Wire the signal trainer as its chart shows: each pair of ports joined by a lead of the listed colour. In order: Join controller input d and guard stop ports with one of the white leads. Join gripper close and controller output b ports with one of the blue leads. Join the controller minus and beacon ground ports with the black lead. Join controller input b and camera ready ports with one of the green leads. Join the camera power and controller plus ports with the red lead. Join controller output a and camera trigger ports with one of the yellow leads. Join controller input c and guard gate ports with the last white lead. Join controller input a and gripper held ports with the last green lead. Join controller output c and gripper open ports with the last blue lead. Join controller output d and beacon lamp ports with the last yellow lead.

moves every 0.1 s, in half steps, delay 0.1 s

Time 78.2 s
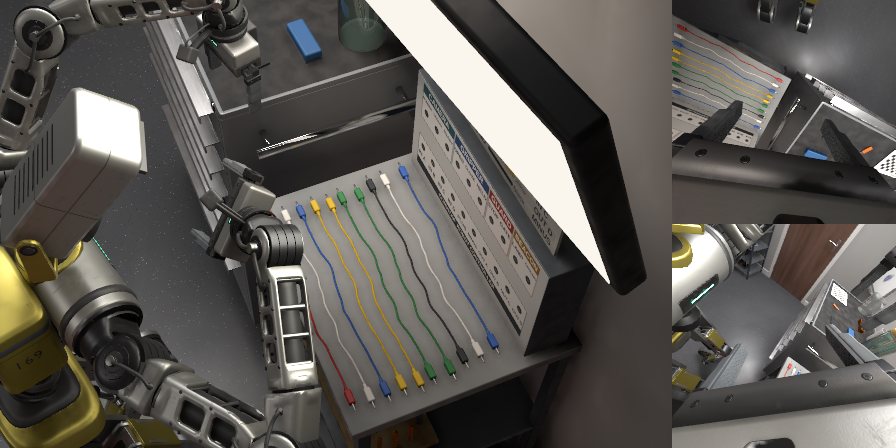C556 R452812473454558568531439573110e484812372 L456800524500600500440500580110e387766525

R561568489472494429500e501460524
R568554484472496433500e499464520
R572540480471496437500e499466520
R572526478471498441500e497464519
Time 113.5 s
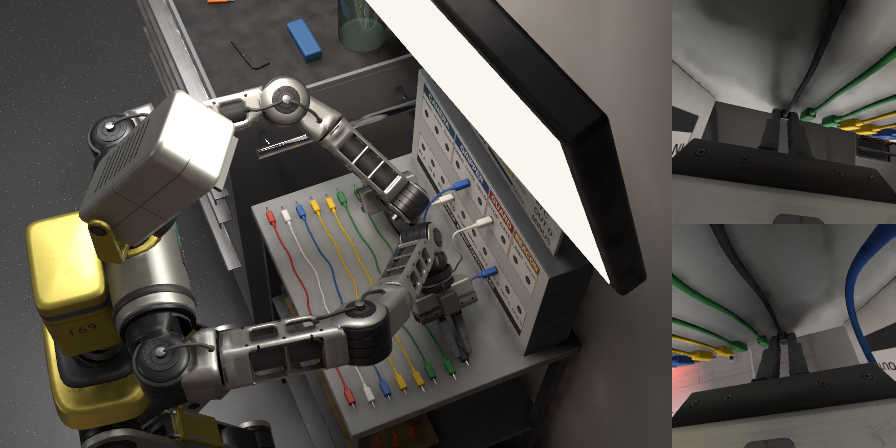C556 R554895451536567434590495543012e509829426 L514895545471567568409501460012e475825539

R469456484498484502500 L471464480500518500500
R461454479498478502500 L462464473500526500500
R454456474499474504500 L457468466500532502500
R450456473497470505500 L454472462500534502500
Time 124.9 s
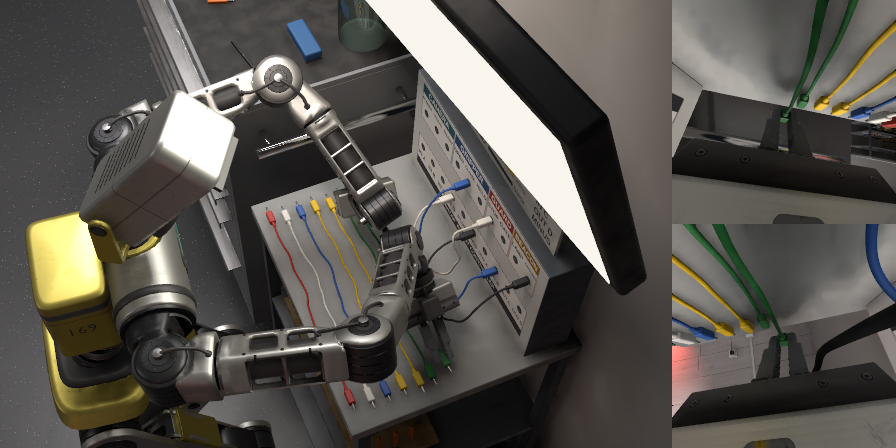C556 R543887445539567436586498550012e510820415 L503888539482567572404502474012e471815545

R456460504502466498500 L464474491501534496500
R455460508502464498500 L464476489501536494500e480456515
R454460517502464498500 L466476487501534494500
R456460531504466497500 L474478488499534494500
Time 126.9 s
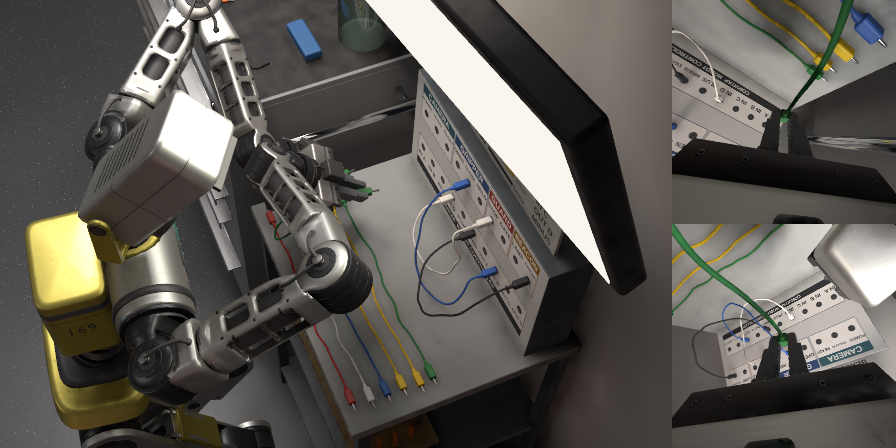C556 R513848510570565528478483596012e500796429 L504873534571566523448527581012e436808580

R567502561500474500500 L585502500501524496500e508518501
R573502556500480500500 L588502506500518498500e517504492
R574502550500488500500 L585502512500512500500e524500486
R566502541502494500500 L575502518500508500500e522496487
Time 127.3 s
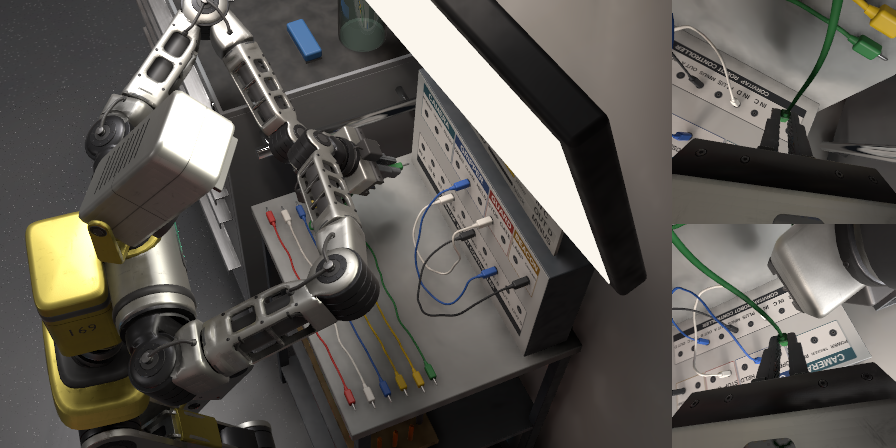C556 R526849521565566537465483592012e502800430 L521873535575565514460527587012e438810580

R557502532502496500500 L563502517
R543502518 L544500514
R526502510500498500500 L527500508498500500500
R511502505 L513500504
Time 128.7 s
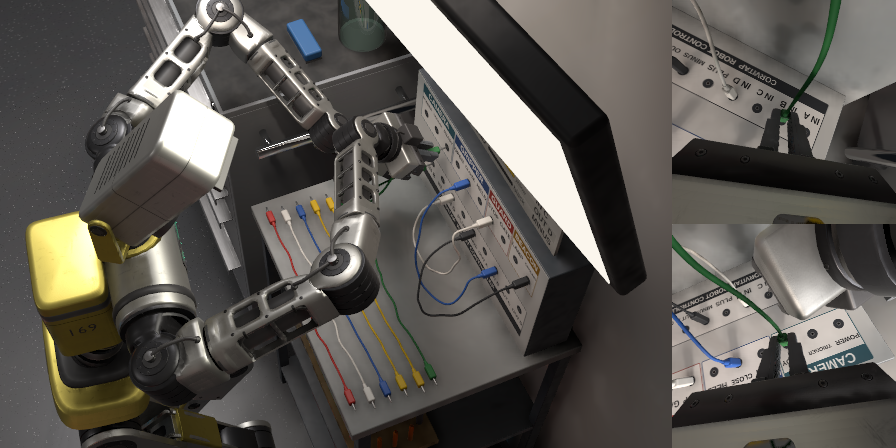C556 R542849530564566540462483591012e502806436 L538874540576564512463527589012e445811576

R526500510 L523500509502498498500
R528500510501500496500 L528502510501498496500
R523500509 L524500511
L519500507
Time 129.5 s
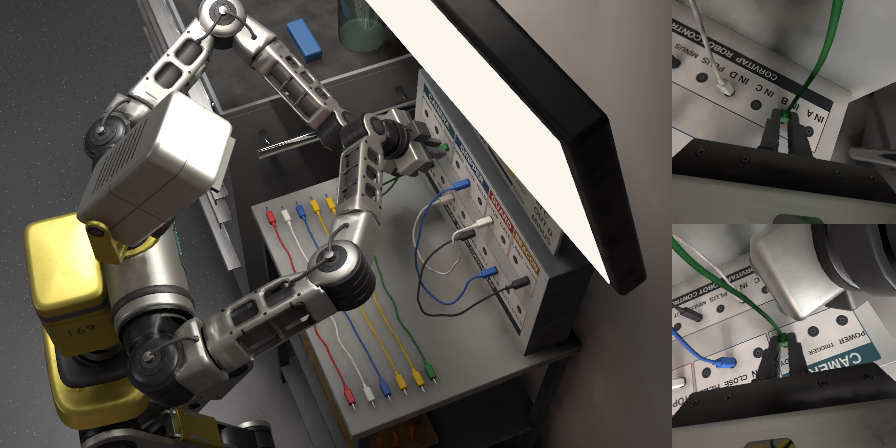C556 R545849531565566539462483591012e502808438 L541874541576564512463527589012e447811575

R498498498 L496500499500500500500
R495498497500500500500
L496500499
hold
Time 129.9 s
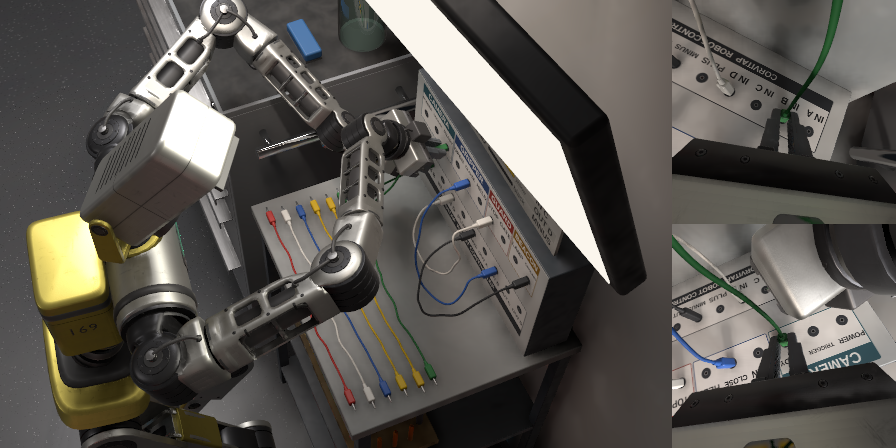C556 R545849531564566540462483591012e502807437 L541874541576563512463527589012e446811575

hold
R500498498500500500510 L498498498498500502510
R500498500 L500498500
R498496498 L496496499500500500500
R491494495 L490492499
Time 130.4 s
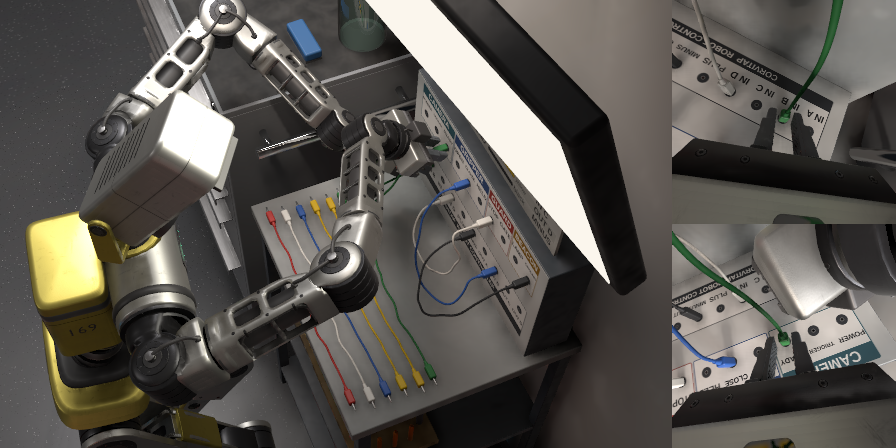C556 R545849531564566540462483591022e502807437 L540874541576564512463527589022e446811575

R478486489500502500500 L475484495
R463482481 L460480491e475482512
R448482473500502500500 L442478488500498500500
R432486463500506500500 L425480484500494500500
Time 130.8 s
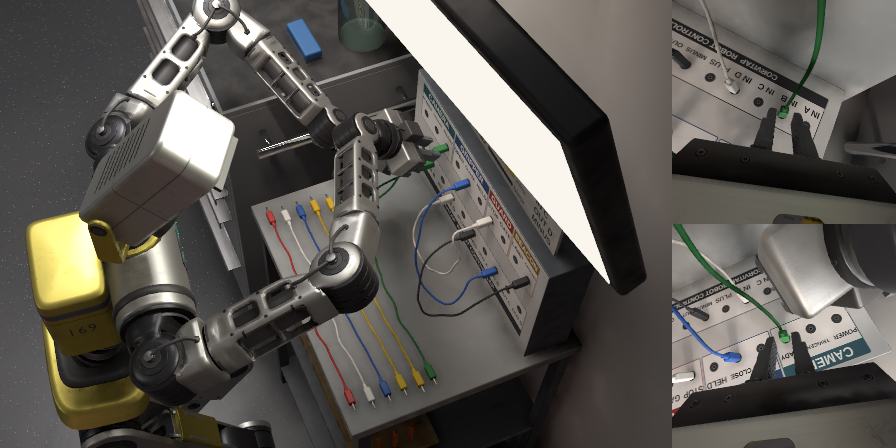C556 R539846528564566539462483591022e502803433 L534870539576564512463527589022e441808578

R423494452500512500500 L413488484500488500500
R419502445500516500500 L407498487500484502500
R423508438498520500500 L408510491499480504500e481496509
R426512438498524502500 L412516492497478505500
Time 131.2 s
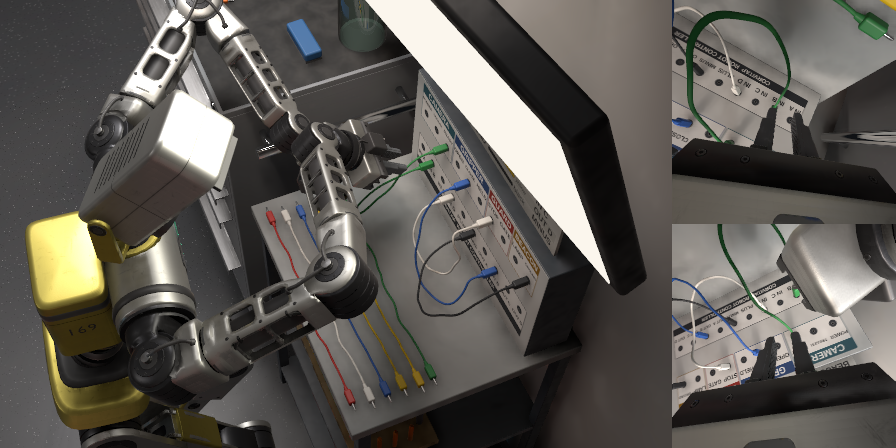C556 R524845518567565535469482593022e501798429 L517868536575564518456527586022e435808581

R431514441500526502500 L418518491493478511500
R439516444498526500500 L426520490490480518500
R453522442496526501500 L438520491491482520500
R467528436496524501500 L448518491490480518500
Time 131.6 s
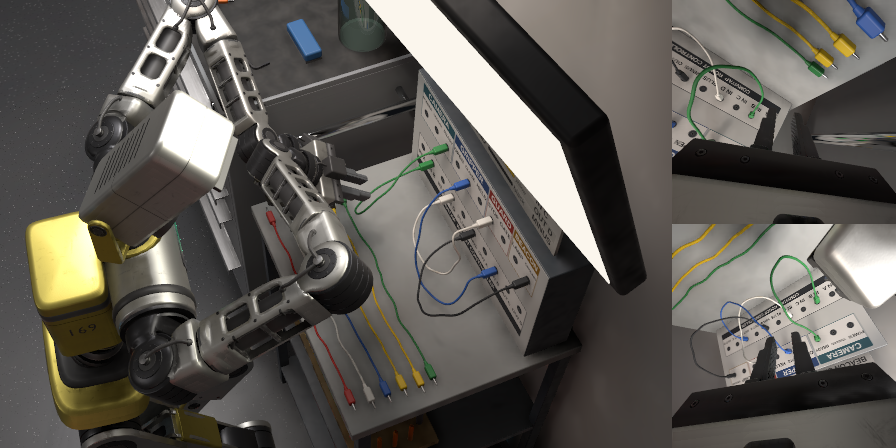C556 R508848504573565520489483598022e498794430 L497872534565572526440527575022e434808581

R483538426496526501500 L455516496494476515500
R498544415494528501500 L460514500500474514500e529486480
R504546413492528501500e504498483 L464516501505474509500
R504546413492530501500e496486486 L468516501511472507500
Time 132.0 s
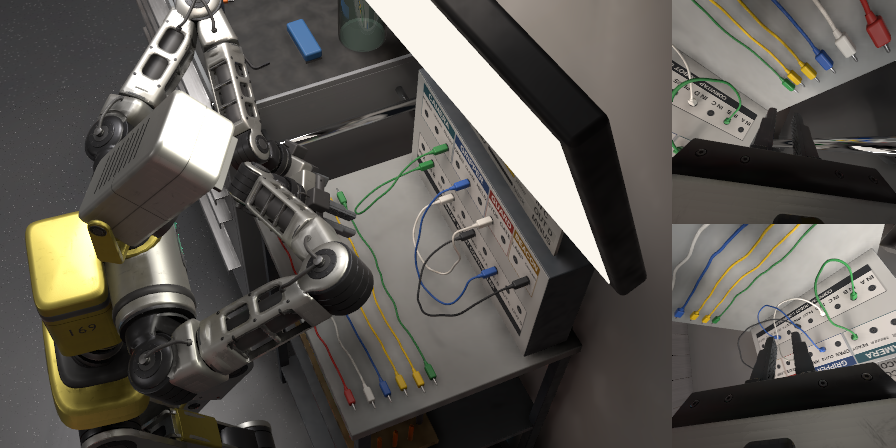C556 R505856487575566503508486599022e500794427 L487875533551579534425522562022e439806577

R503544419494528503500e502498486 L467516497515470504500
R503542423494526503500e501498490 L471514494516470500500
R501542425494526503500e497494494 L473514492520472499500
R500542429494528503500e503504495 L473514492522472501500e572504425
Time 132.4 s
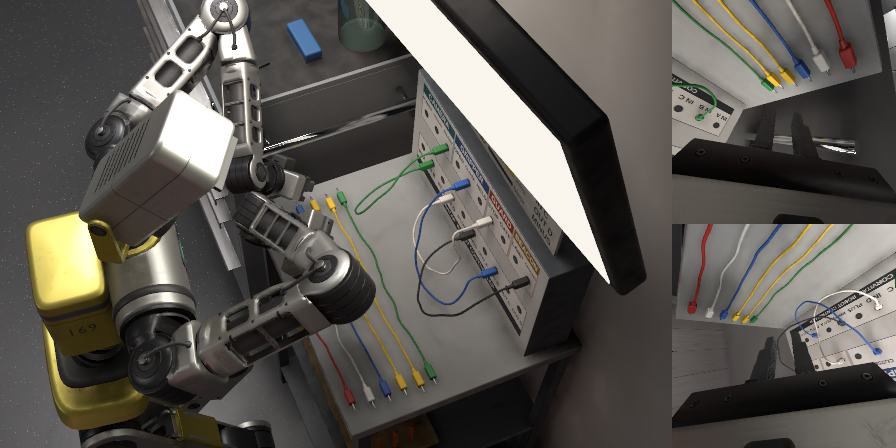C556 R506865471573567487526490596022e500793425 L481878533542575551414515548022e451806570

R501546425492528503500 L472514490519470503500e560496423
R501548419492528503500 L470514490515470506500e546494427
R500548417494530503500 L466514491509470509500e532494441
R501548419494532503500 L466516491505468509500e523496452
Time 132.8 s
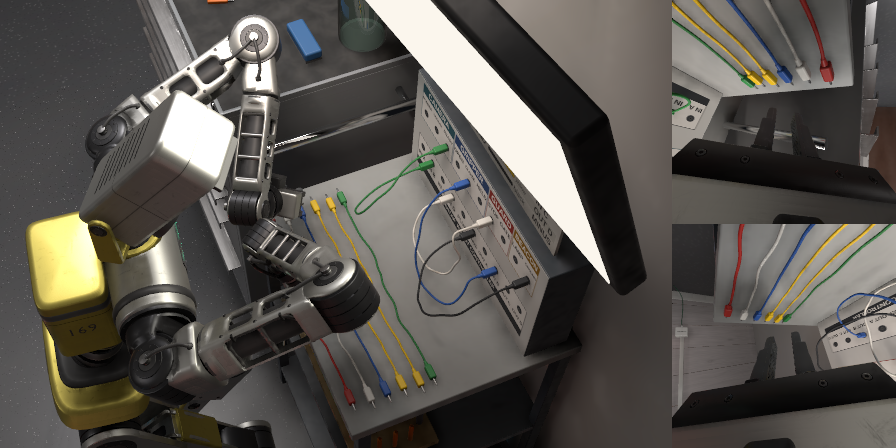C556 R506875454568567469546495589022e502796422 L475882531527568569405508530022e464806554

R498546428495534505500 L470518490503466508500e519498463
R496538442497536505500 L477518491501466506500e513508480
R496530458498536502500 L481520493499464504500e509520493
R494526471498536500500 L485522494498464502500
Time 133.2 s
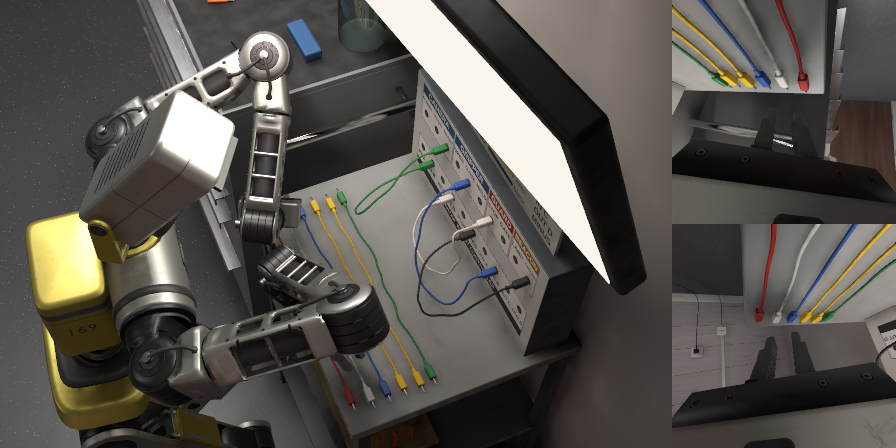C556 R506884438555567451567499574022e506803417 L469885528505566575400502505022e468806546

R493522479500536500500 L489520493500464500500
R494520483500536500500 L489520493500466500500
R494518485500534500500 L491518495500468500500
R494516487500528500500 L493516495498472500500
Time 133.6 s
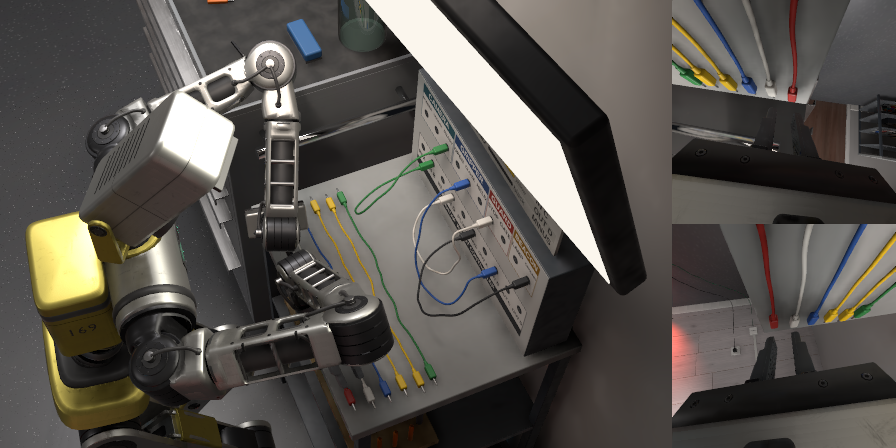C556 R505890433540567437585500553022e507809416 L466890527484566573402501478022e470811545

R495512491500520500500 L495512495498482500500
R497506494500512500500 L497508496500490500500
R498502498500506500500 L500504498500494500500
L500500500
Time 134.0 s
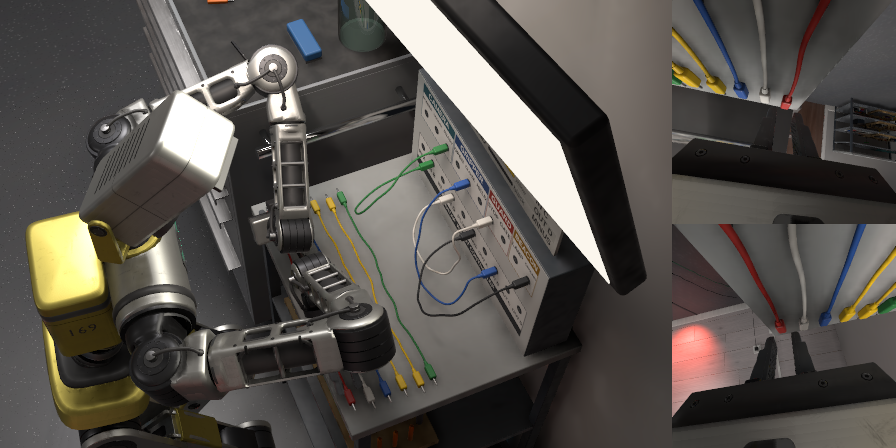C556 R504892431528567431593500538022e508812414 L465893526472567569407500463022e470815546

hold
hold
R500510500 L500510500
R500520500 L500518500500502500500
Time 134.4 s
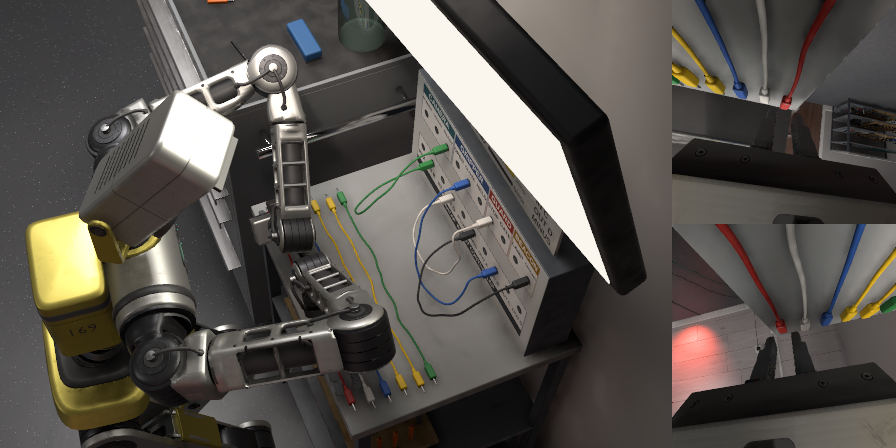C556 R504892431528567431593500538022e508812415 L465893526472567569407500462022e470815546

R502524498 L502522500
R502520498500502502500 L502520500
R500512500 L500512500
R500504500
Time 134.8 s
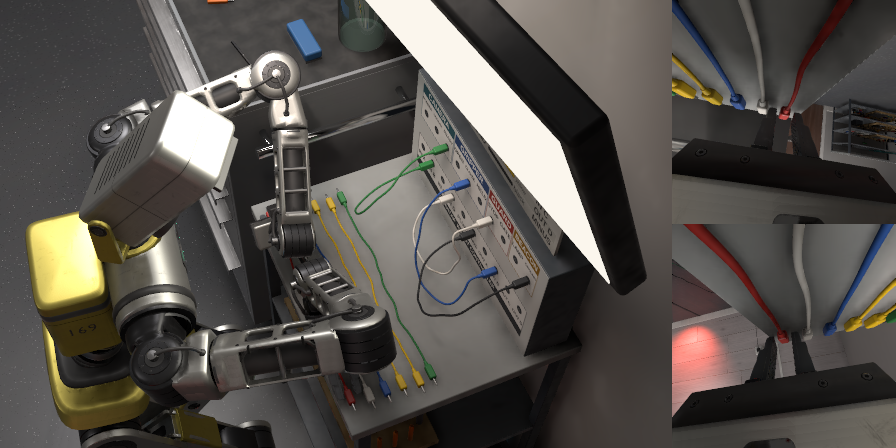C556 R504897430527567431593500537022e509815415 L465897526473567569407500463022e471817546

hold
hold
R500500500500500500478 L500500500500500500478
hold
hold
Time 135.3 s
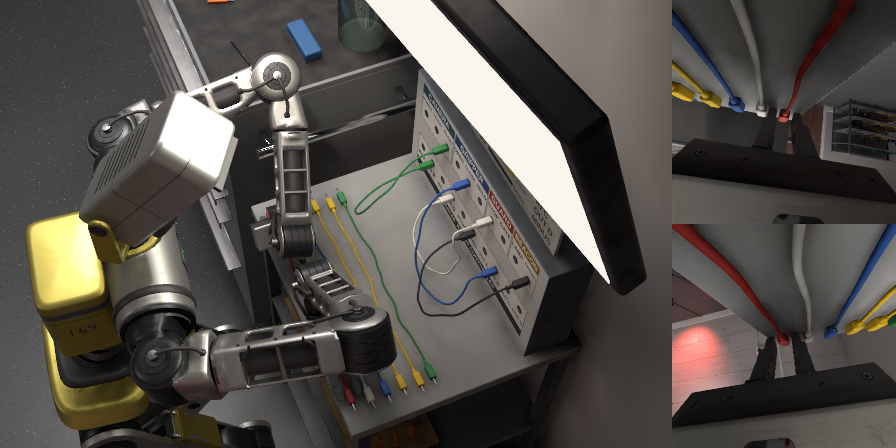C556 R504897430527567431593501537012e509815415 L465897526473567569407500463012e471818546

hold
hold
hold
R498496500 L500496498
R498490500 L498490498
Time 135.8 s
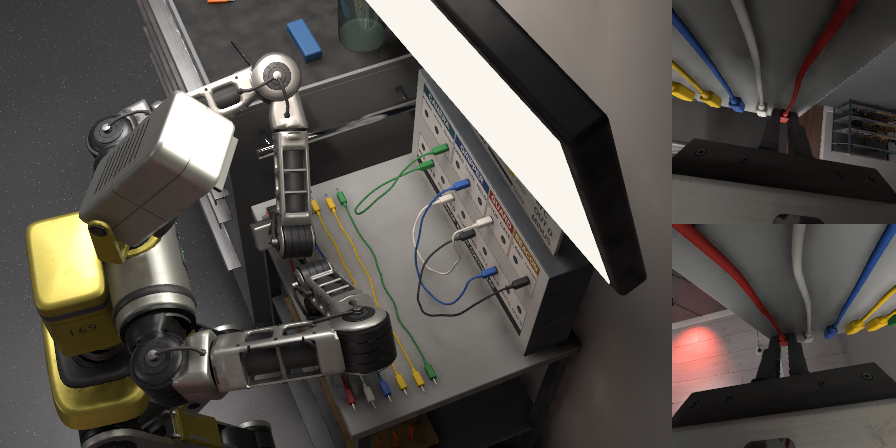C556 R504897430527567431593501537012e509815415 L465897526473567569407500463012e471818546

R498480500500496500500 L498480500500504500500
R500470500500492500500 L498468502500508500500
R503466504500486498500 L501458504500514500500
R503466510500478498500 L503456506500520500500
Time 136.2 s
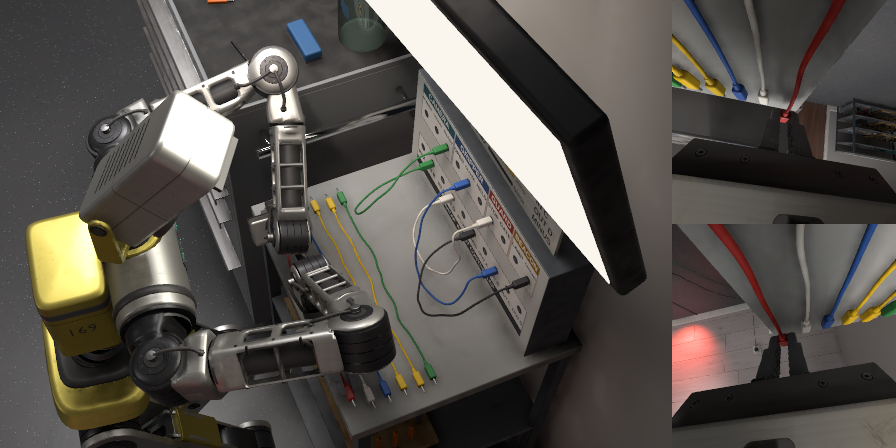C556 R503892430530567432591500541012e508812414 L464892526476567570406500467012e470815546

R506468515500470500500 L507456509502526500500e489454495
R509472519500466500500 L511458508502532500500e488440486
R509476523500464500500 L513460506500534500500e484442486
R506478529500462500500 L513460504500534502500e481454497
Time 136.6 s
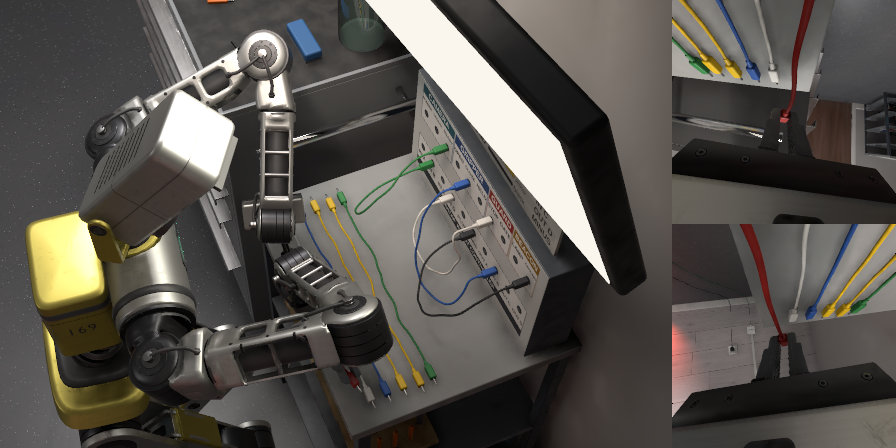C556 R505886434545567441579500561012e507806415 L466882528492567574401501488012e468804545

R505478538500462500500 L519458503500534502500e479462505
R507480548500464500500 L525458505500534500500
R507482562500464500500 L529456506500536500500
R506484574500462500500 L536456509500536500500
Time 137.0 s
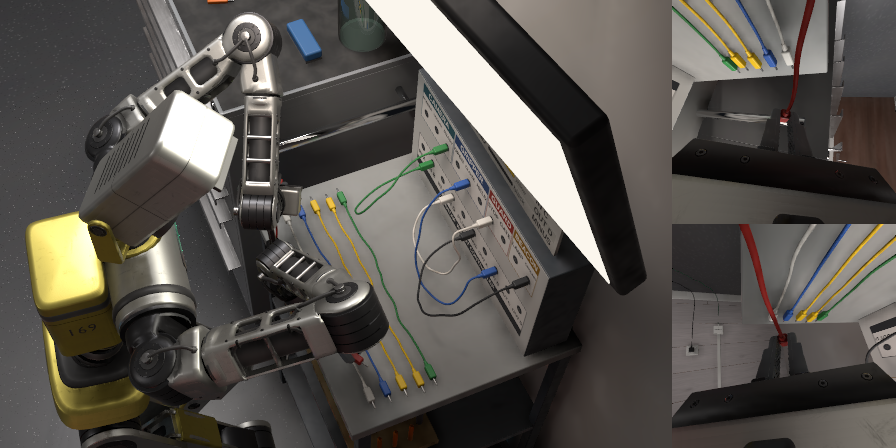C556 R506881443560567456559500581012e505802418 L471873529511567574401500515012e463795546

R506484582500462500500 L540456510502536500500
R506486584500462500500 L540454512502536500500
R506486586502462500500e485484535 L540454512500538500500
R506486586502462500500 L540454512500538500500
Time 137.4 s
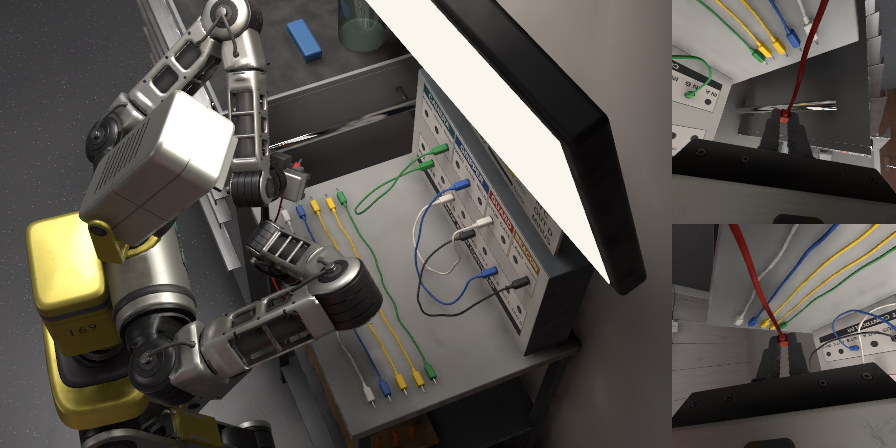C556 R507878461570567475534500594012e502799426 L479863531531567568409500541012e455788553

R506486586500462500500 L540454512500538500500
R506486584500464500500 L542454510500538498500
R512486583502464500500 L546458510500538498500
R521490580502462500500 L550464511500536500500
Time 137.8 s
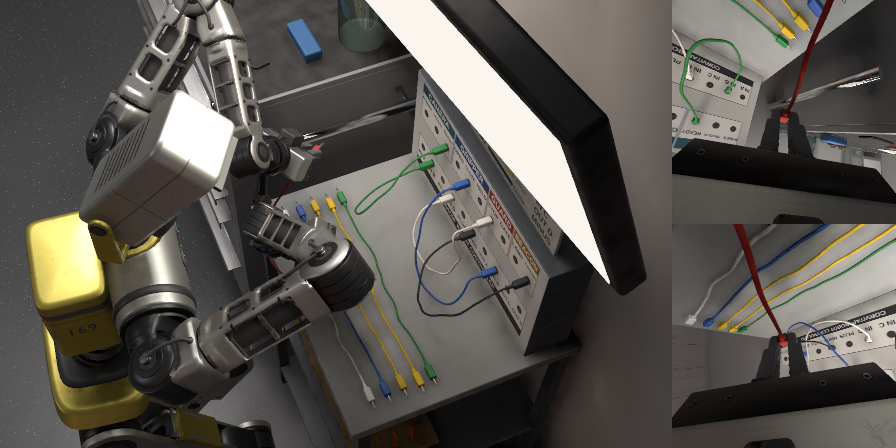C556 R509875480574567495506500600012e500797432 L488853534549567556425500566012e442785563

R538494571500462500500 L559474514500536500500
R555496561500462500500 L567484517500538500500
R568500549502466500500 L574494520502536500500
R579502541502470500500 L576500525502530500500
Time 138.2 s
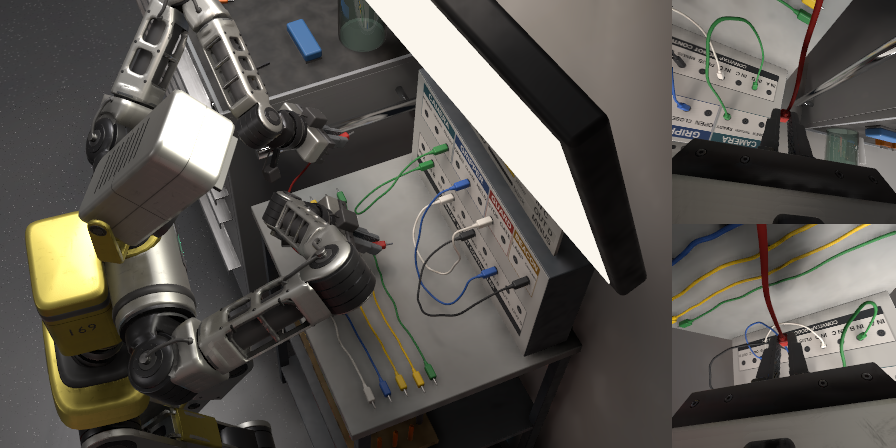C556 R518873495573567516478500598012e500797431 L502848537563567540446500584012e432789573

R584502535500476500500 L579502529500522500500
R583502533500484500500 L579502531500516500500
R579504529500490500500 L575504530500510500500
R570502526 L567504529500506500500
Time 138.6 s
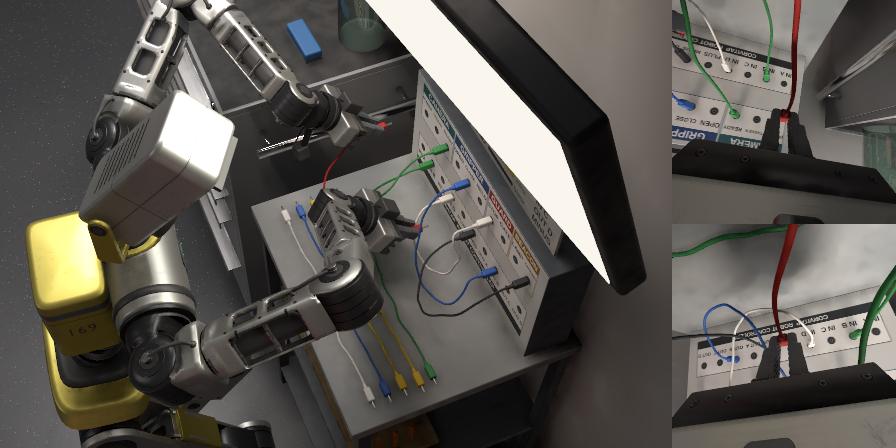C556 R536874504569567527463500593012e503800426 L519848544568567531459499591012e432795577

R553502519502498500500 L553502521
R536502513 L536502513
R519500505 L519502505
R506500501
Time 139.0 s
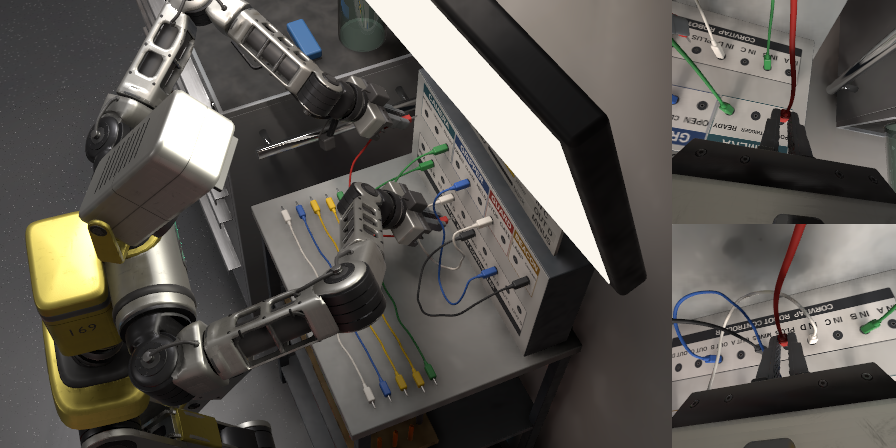C556 R546874508569567529461500592012e504804427 L530849548568567529461499592012e436798576

R502500500500500500500
L500500500
hold
R504500501 L505500503498502500500
R511500505 L511502507
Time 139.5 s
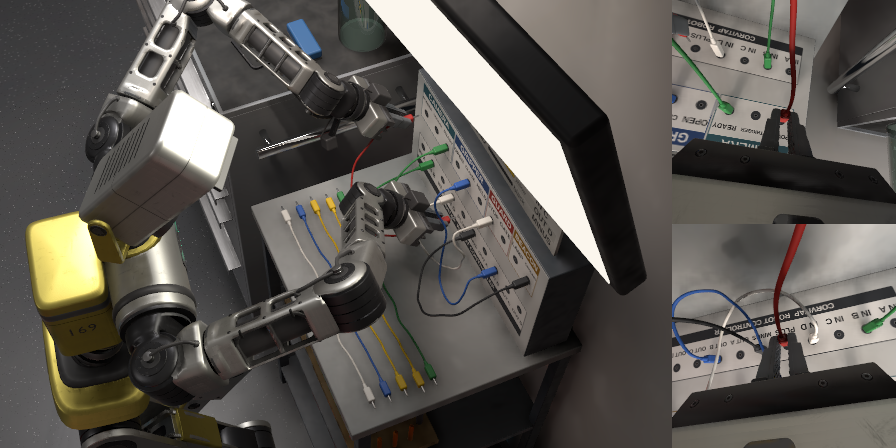C556 R546874508569567529461500592012e504805427 L530849548569567529461499592012e437798576

R517502508 L518504510498500500500
R519502507 L519504507
R519500507 L519502507e509496493
R519500507 L519500507
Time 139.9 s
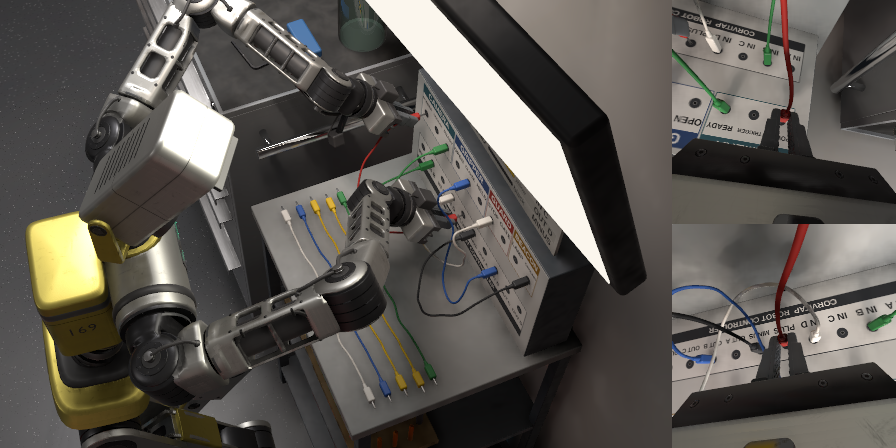C556 R550874509569567529461500592012e504806429 L533849550568567528461501592012e438799575

R523502509500500498500 L524502511502500498500
R528502512 L528502512501500496500
R528502510501500496500 L526502512
L524502511
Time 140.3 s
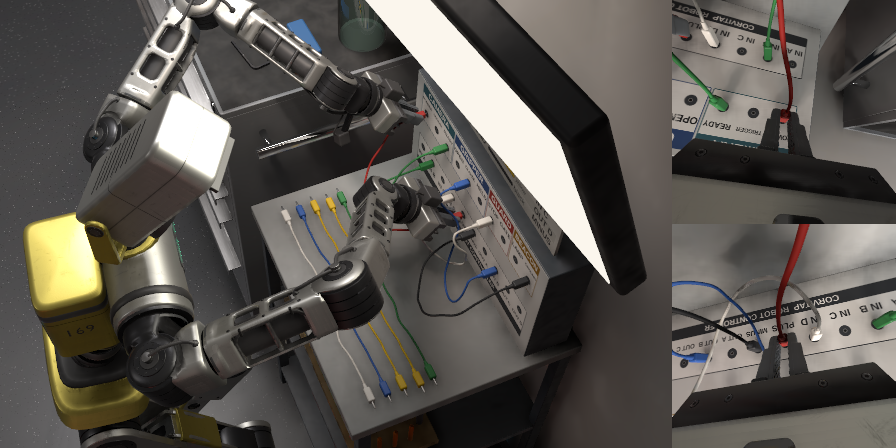C556 R553874511569567528462500592012e504807430 L536849551569567528462501592012e439798574

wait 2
L517502508
hold
R513502504500498500500 L511502505
R502500500500498502500 L500500500500500498500
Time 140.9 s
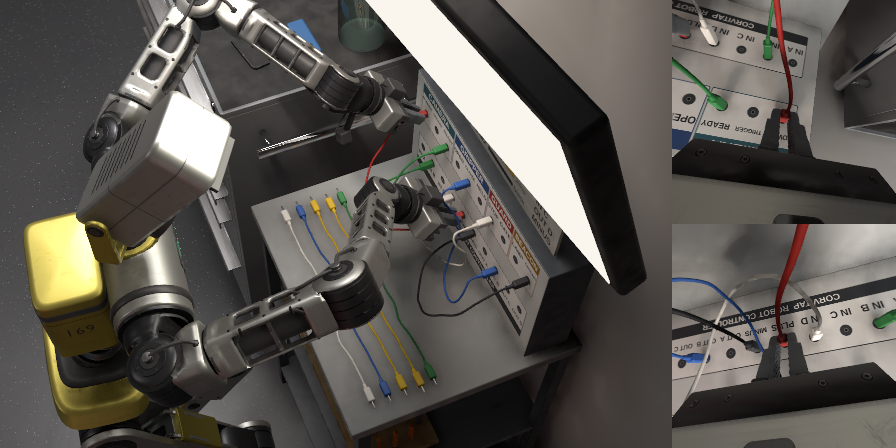C556 R553874511569566529461500592012e504808431 L536849551568567528462501592012e440799574

R496500499500500502500e497490496 L496500499500500500500
R496500499e496492503 L496500499
hold
hold
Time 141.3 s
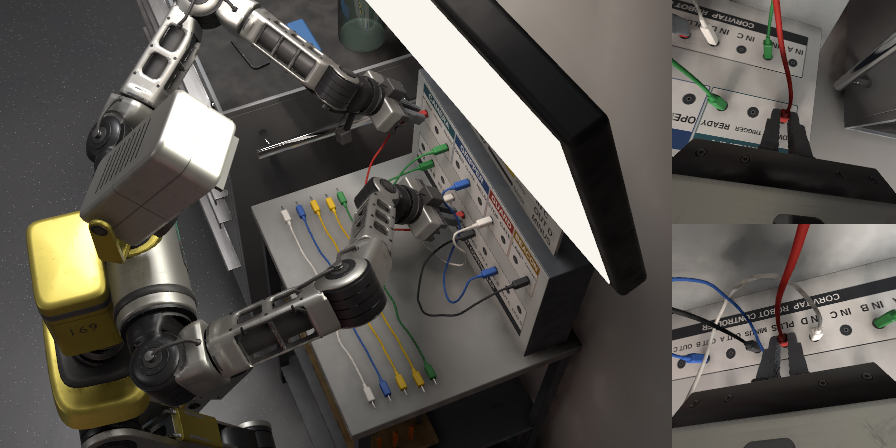C556 R553874511569566529461500592012e504806430 L536849551569567528462501592012e439798574

R500500500498500502510 L500500500500500502510
R500500500498500502509 L500500500500500502509
R498496498 L498496498
R492492497500500502500 L492492497
